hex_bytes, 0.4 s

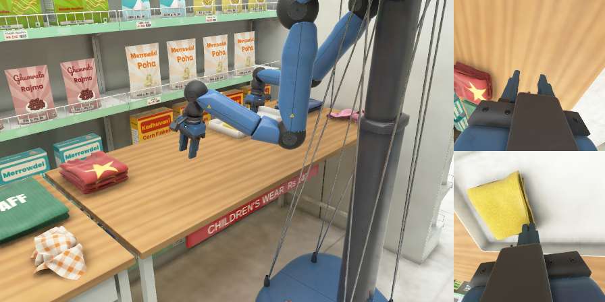R 120 607 1810, -17 98 -12, 69 21 69, 2. L -141 511 1189, -18 97 19, 68 26 -69, 40. Base. Camera 1454, -1 40 92, 100 1 0

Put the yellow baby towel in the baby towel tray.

7F77FC80B800800800C00800800800800800800929800800800
